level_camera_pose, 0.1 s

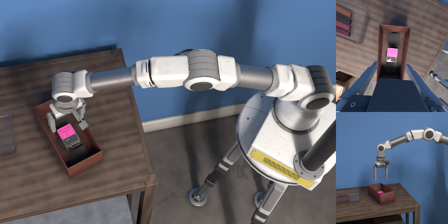R -177 1324 670, -7 99 10, 84 1 54, 80. Camera 1485, 8 88 48, 100 -9 0
R456831418493599510584501554080

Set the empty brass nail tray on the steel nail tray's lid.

R456829417493599510584500554080
